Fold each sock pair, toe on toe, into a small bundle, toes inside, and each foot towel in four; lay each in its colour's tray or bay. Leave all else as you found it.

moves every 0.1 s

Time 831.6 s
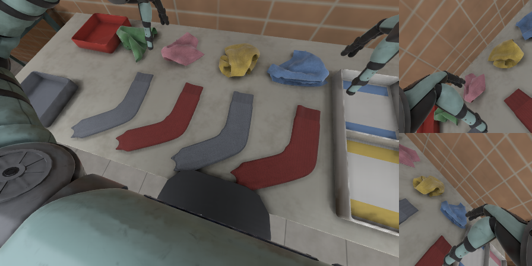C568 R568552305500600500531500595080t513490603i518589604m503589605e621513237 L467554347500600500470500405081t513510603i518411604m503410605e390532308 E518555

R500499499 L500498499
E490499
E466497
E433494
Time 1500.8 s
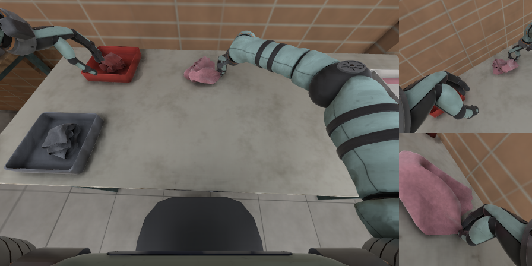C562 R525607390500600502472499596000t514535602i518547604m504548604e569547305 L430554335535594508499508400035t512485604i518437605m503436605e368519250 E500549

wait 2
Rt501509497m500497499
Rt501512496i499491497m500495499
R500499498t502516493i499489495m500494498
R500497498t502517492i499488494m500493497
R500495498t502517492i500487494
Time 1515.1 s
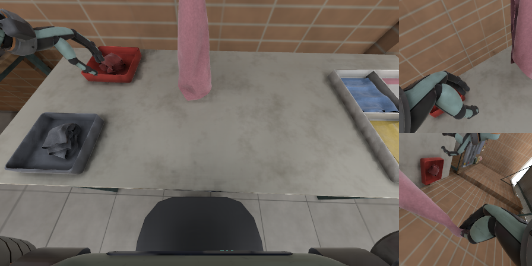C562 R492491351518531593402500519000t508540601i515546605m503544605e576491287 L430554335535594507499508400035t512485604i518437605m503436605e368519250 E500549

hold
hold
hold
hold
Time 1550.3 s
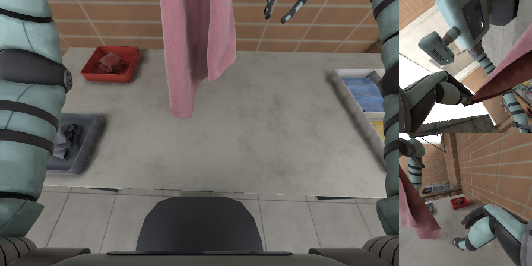C562 R547538358445564447430500572030t513518605i518561605m504561605e592535297 L491492325595521522477501597000t509462605i518460605m501459606e422540306 E500549

hold
hold
hold
hold
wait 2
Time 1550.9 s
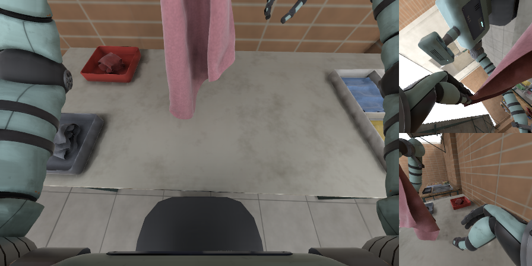C562 R547538358445564447430500572030t513518605i518561605m504561605e592535297 L491492325595521522477501597000t509462605i518460605m501459606e422540306 E500549

hold
hold
hold
hold
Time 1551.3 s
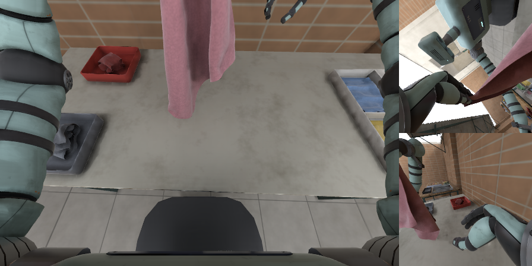C562 R547538358445564447430500572030t513518605i518561605m504561605e592535297 L491492325595521522477501597000t509462605i518460605m501459606e422540306 E500549

hold
hold
hold
hold
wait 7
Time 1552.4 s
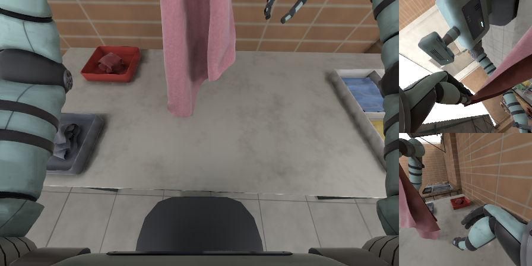C562 R547538358445564447430500572030t513518605i518561605m504561605e592535297 L491492325595521522477501597000t509462605i518460605m501459606e422540306 E500549

hold
hold
hold
hold
R491498495500497500500t500499500m500501500
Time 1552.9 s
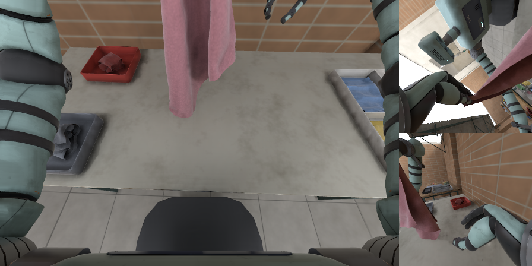C562 R547538358446564446430500571030t513518605i518561605m504561605e592535297 L491492325595521522477501597000t509462605i518460605m501459606e422540306 E500549

R484497492500494499500i500501500
R481496491500493498500
R482496490500492499500t500498500i500501500m500501500
R482497489500492499500
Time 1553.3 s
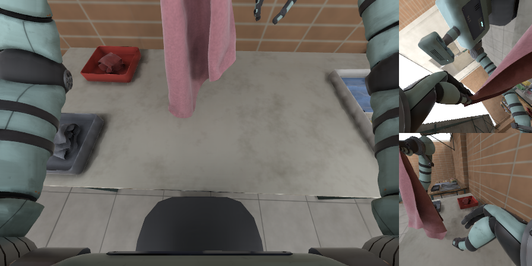C562 R539537354453565440422501563033t513517605i518562605m504562605e587536299 L491492325595521522477501597000t509462605i518460605m501459606e422540306 E500549

R483497490500493499500i500501500m500501500
R483497491500493499500m500501500
R482498490499493499500
R483499488500493498500
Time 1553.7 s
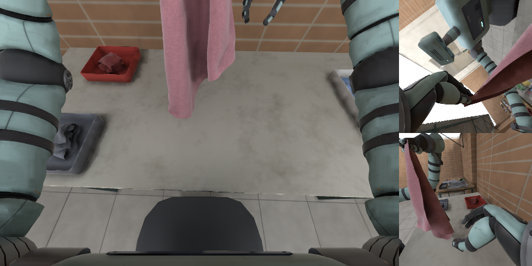C562 R533536351460566436416503555034t512516605i518563605m504563605e582537301 L491492325595521522477501597000t509462605i518460605m501459606e422540306 E500549

R485500486501493498500e486509505
R485500485500493499500e486511504
R485500485500493499500e485508505
R485500486500493499500e482509504
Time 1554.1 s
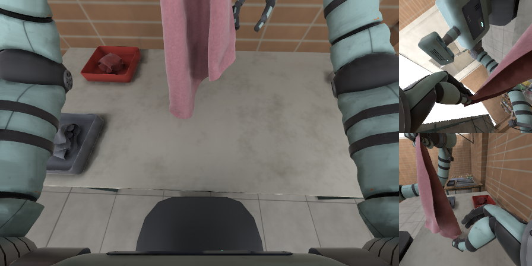C562 R525537345470567432411505545035t512516605i518563605m504563605e577542303 L491492325595521522477501597000t509462605i518460605m501459606e422540306 E500549

R487500488500494499500e478511505
R491500492501496499500e482508504
Re490503502
hold
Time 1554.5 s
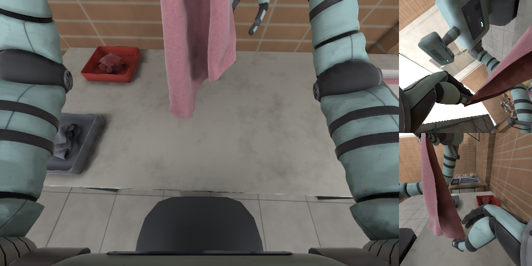C562 R522538343474568431409506540035t512516605i518563605m504563605e571546304 L491492325595521522477501597000t509462605i518460605m501459606e422540306 E500549

hold
hold
hold
hold
hold
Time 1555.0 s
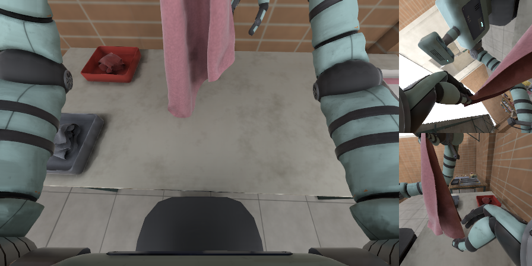C562 R522538343474568431409506540035t512516605i518563605m504563605e571546304 L491492325595521522477501597000t509462605i518460605m501459606e422540306 E500549

hold
Re502496500
hold
hold
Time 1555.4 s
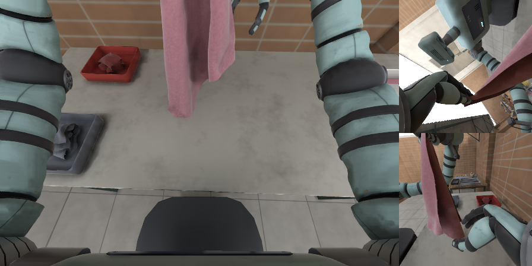C563 R522538343474568431409506540035t512516605i518563605m504563605e572545304 L491492325595521522477501597000t509462605i518460605m501459606e422540306 E500549

hold
hold
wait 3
R499501493501500500500
R498502488502501501500
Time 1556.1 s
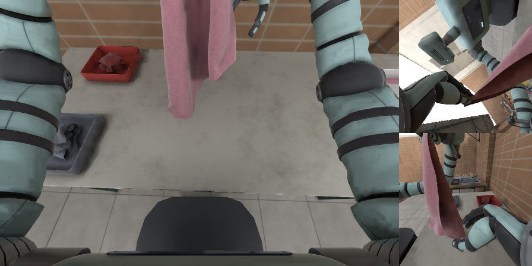C563 R522538341474569432409505540035t512516605i518563605m504563605e573546304 L491492325595521522477501597000t509462605i518460605m501459606e422540306 E500549

R498502487503501502500e508513496
R498502488503501502500e509510496
R498502488e506509497
R498502488
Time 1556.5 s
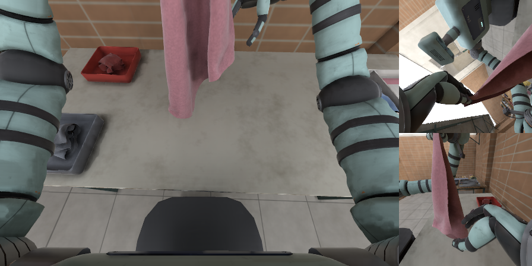C562 R521540336471570435409502542035t512516605i518563605m504563605e577552302 L491492325595521522477501597000t509462605i518460605m501459606e422540306 E500549

R498501487
R498501487
R498500487
R498501488
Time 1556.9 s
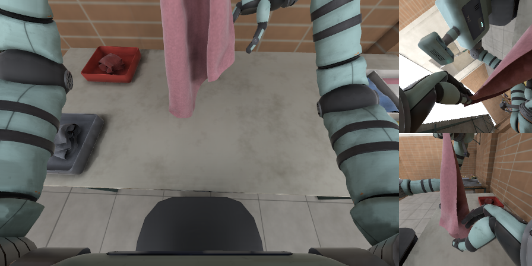C562 R520541331471570435409502542035t512516605i518563605m504563605e580556300 L491492325595521522477501597000t509462605i518460605m501459606e422540306 E500549

R499500492
hold
hold
hold
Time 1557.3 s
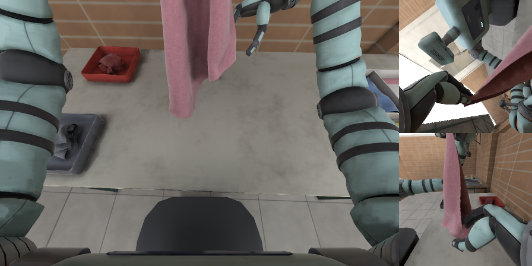C562 R520541330471570435409502542035t512516605i518563605m504563605e580557300 L491492325595521522477501597000t509462605i518460605m501459606e422540306 E500549

hold
hold
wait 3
R499500497
R498500495
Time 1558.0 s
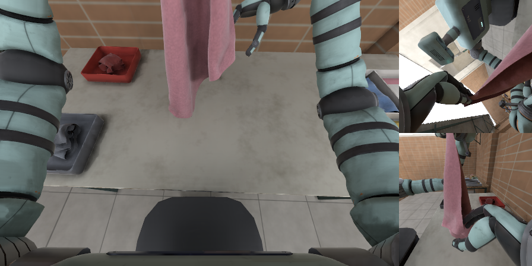C562 R520542330471570435409502542035t512516605i518563605m504563605e580558300 L491492325595521522477501597000t509462605i518460605m501459606e422540306 E500549

R497500495
R497500496
R497500496
R497500495
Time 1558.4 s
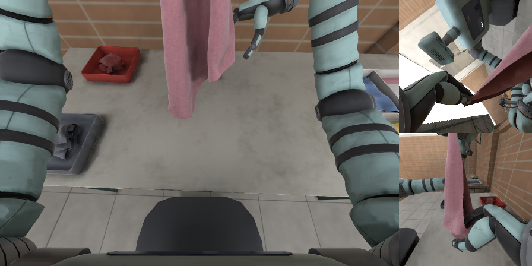C562 R518542329471570435409502542035t512516605i518563605m504563605e580559300 L491492325595521522477501597000t509462605i518460605m501459606e422540306 E500549

hold
hold
hold
Rt500506500i500495500m500495500
hold
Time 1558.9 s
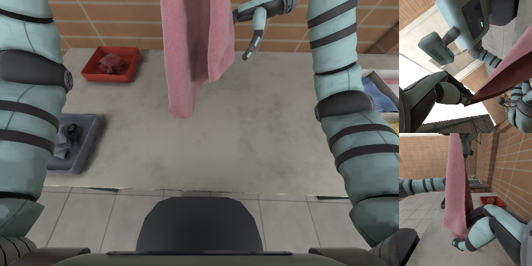C562 R518543328471570435409502542033t513517605i518562605m504562605e580559299 L491492325595521522477501597000t509462605i518460605m501459606e422540306 E500549

Rt500506500i500495500m500495500
Rt500505500i500495500m500495500
Rt500505500i500495500m500495500
Rt500504500i500495500m500495500
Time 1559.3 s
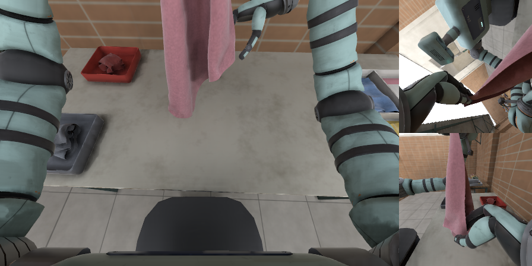C562 R518543328471570435409502542019t513524605i518556605m504555605e580559299 L491492325595521522477501597000t509462605i518460605m501459606e422540306 E500549

Rt500505500i500495500m500495500
Rt500505500i500495500m500495500
Rt500505500i500495500m500495500
Rt500505500i500495500m500495500
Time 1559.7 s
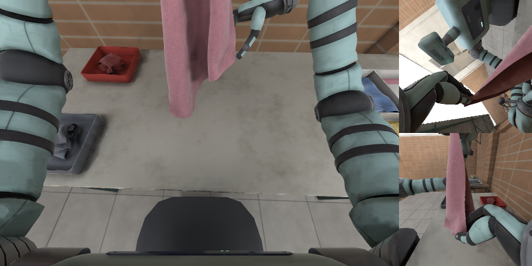C562 R518543328471570435409502542006t513530605i518549605m504549606e580559299 L491492325595521522477501597000t509462605i518460605m501459606e422540306 E500549

Rt500505500i500495500m500495500
Rt500505500i500494500m500494500
Rt500506500i500494500m500494500
Rt500507499i500493498m500494499
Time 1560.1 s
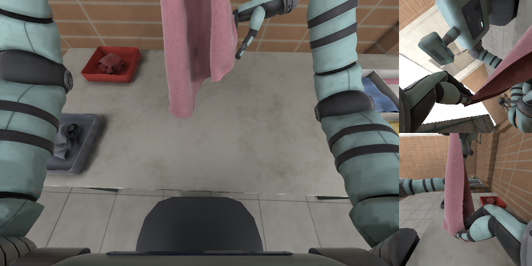C562 R518543328471570435409502542000t513532606i518545606m504544606e580559299 L491492325595521522477501597000t509462605i518460605m501459606e422540306 E500549

Rt500508499i500494498
Rt501514496i499491497m500495497
Rt502522492i498488495m500493496
Rt503529489i498484493m501489495
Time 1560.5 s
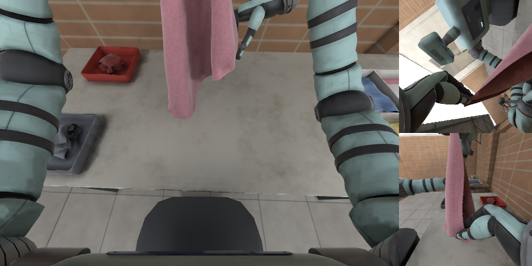C562 R518543328471570435409502542000t512532606i517544606m503543606e580559299 L491492325595521522477501597000t509462605i518460605m501459606e422540306 E500549

hold
hold
Rm498491495
L499499499
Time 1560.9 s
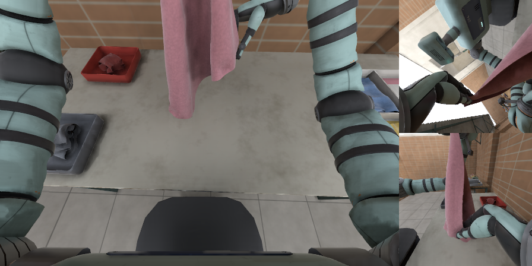C562 R518543328471570435409502542000t512532606i517543606m506542607e580559299 L491492325595521522477501597000t509462605i518460605m501459606e422540306 E500549

R500496500502503499500 L495500501501498500500
R501492501504506498500 L491500502501496500500
R502490500504508499500 L489500503500496500500
R502490500504508499500e500501500 L488501504500496499500
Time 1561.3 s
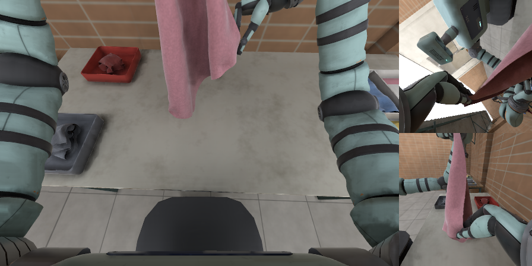C562 R519540329467574441414501550000t512532606i517543606m505542607e582559299 L487493327594521527472500596000t509462605i518460605m501459606e419541305 E500549

R502490501504508498500 L488501504500496499500
R502490502504508498500 L488501504500496500500
R503491501504508499500 L489502504500495500500
R503491500504508499500 L490502504501495499500
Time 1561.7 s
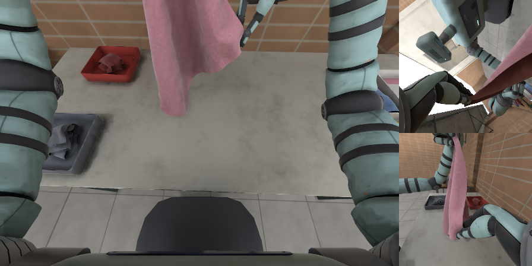C562 R520537330462578450421500561000t512532606i517543606m505542606e583558299 L481494330592520534465501594000t509462605i518460605m501459606e415543304 E500549

R500489503505508497500 L488501504501495499500
R497487506507508495500 L486502506500495500500
R496485507507509494500 L485504507500495500500
R497484507507509494500 L486503507500494499500
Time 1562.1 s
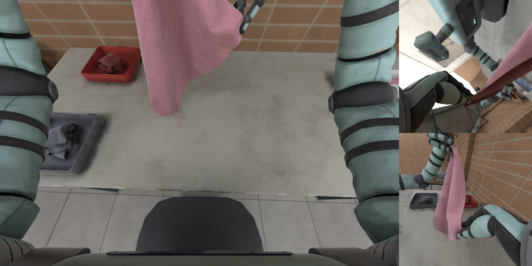C562 R519531334463585463429500571000t512532606i517543606m505542607e583552300 L475496334589519541458501591000t509462605i518460605m501459606e411545302 E500549

R497485506508509494500 L486503507500494499500
R498486505508509494500e494488504 L486503508501495500500
R497485506507510495500 L486503508501495500500
R496485508507509495500 L486503507500494500500
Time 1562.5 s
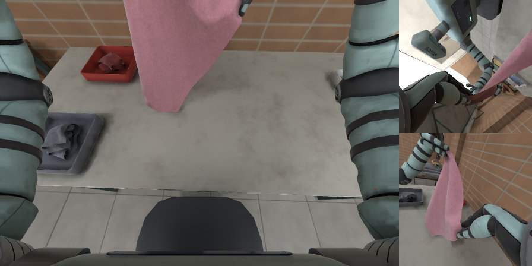C562 R518525338466592478440497580000t512532606i517543606m505542607e582545301 L469498338586518549450501587000t509462605i518460605m501459606e407547301 E500549

R496485508507509493500 L488503506500494500500
R496485507507509491500 L489505507500494500500
R496484507507509491500 L490505508500494500500
R496484507507508491500 L490505508500494500500
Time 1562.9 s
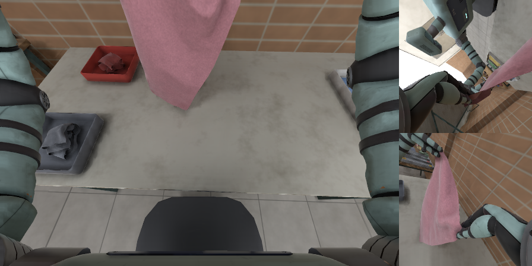C562 R516519342477597491451497587000t512532606i517543606m505542607e579535302 L464500342581518556443501582000t509462605i518460605m501459606e404549299 E500549

R496485507507508491500 L490505508500494500500
R495485507507509491500 L490504508500494500500
R495484507507509491500 L490504508500494500500
R496485506507508491500e484484501 L489505508500494500500
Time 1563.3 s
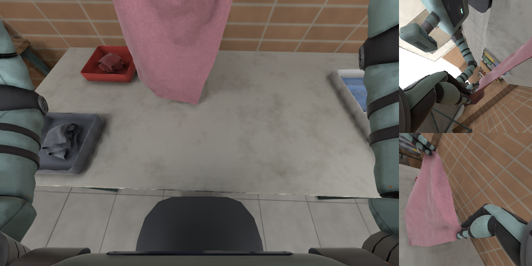C562 R514513347491600503462494592000t512532606i517543606m505542607e574525303 L459503347575518563436501576000t509462605i518460605m501459606e402551297 E500549

R496487505506507491500e483487501 L492504506501495500500
R496489504504506493500 L496502504501496501500
R497489504504505493500 L498502504500496501500
R498489504504505493500 L498501504500496500500
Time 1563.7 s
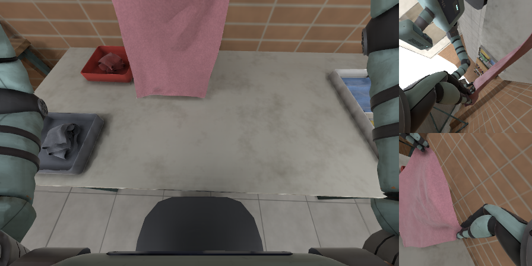C562 R513509350504600509469493595000t512532606i517543606m505542607e568518302 L456505350571518568431500572000t509462605i518460605m501459606e401553296 E500549

R498490504503505494500 L497501503500496500500
R497490504503505494500 L497501503500497500500
R498493501503503496500 L499500502500498500500
R500496499
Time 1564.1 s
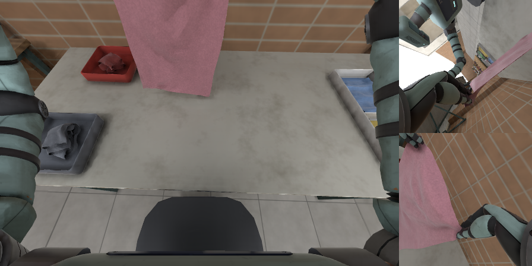C562 R512506352512599512474491596000t512532606i517543606m505542607e564513302 L455506351568518571428500569000t509462605i518460605m501459606e401554296 E500549

hold
hold
hold
hold
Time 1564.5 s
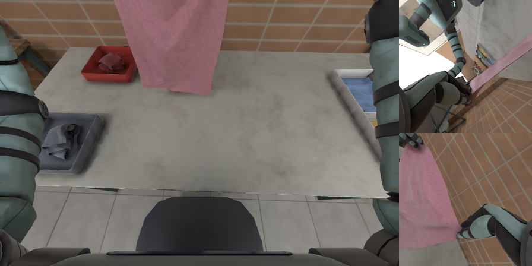C562 R512505352511599512474491596000t512532606i517543606m505542607e563514302 L455506351568518571428500569000t509462605i518460605m501459606e400554296 E500549

L501498498
R502499498 L502497498
hold
hold
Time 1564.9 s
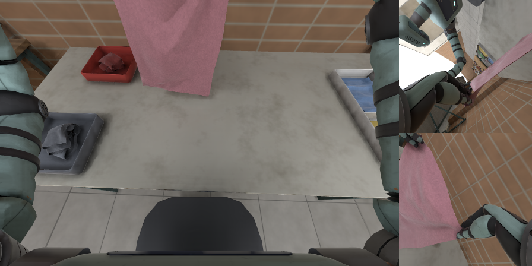C562 R512506352511599512474491596000t512532606i517543606m505542607e564514302 L455506351568518571428500569000t509462605i518460605m501459606e401553296 E500549

hold
hold
Le497498498
Le484491491
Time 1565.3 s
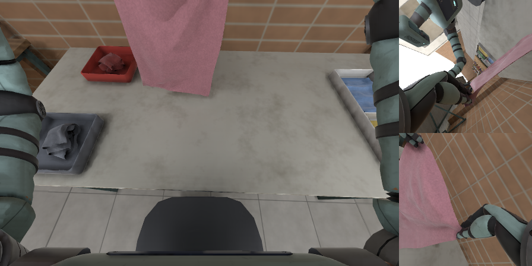C562 R512506352511599512474491596000t512532606i517543606m505542607e564514302 L455506351568518571428500569000t509462605i518460605m501459606e400553296 E500549

L501499498e475483485
L501499498e474479483
Le477475484
Le480475484
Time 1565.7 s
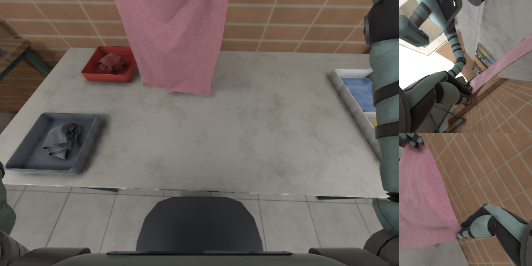C562 R512506352511599512474491596000t512532606i517543606m505542607e564514302 L456506351568518571428500569000t509462605i518460605m501459606e388544288 E500549

Le485475486
L500498499e492484491
hold
hold
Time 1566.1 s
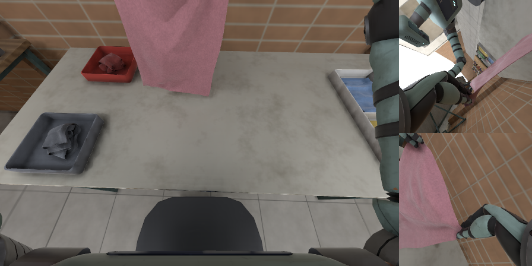C562 R512506352511599512474491596000t512532606i517543606m505542607e564514302 L455506352568518571428500569000t509462605i518460605m501459606e383537284 E500549

hold
B500499500
B500493500
B500482500
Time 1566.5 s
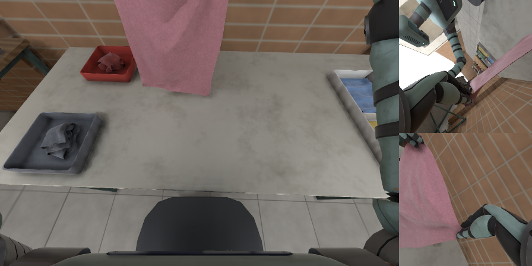C562 R513506352512599512474491596000t512532606i517543606m505542607e565514302 L455506352568517571428501569000t509462605i518460605m501459606e384537284 E500549

R506498498500500500500 B500471500
B500461500
B500453499
R502499498 B500446499
